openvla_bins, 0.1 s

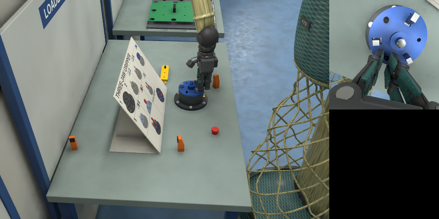R 168 -107 1480, 0 77 64, -15 -63 76, 14. Base. Camera 944, 0 -77 -63

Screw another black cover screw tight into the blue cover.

131 127 129 128 128 128 26 128 128 128
